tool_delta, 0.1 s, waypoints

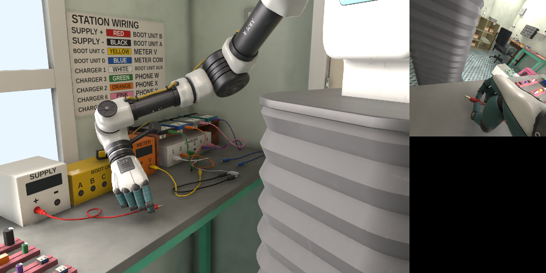R -127 348 723, 29 96 -1, 30 -10 -95, 0, tips 18 35 106, 20 55 108, 7 44 67, -10 40 59, -21 40 54. Base. Camera 361, 0 23 97, 100 0 0

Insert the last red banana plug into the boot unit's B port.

R503502490500500500500t500503499i500496498m500500498r500500500l500500499 B500500500
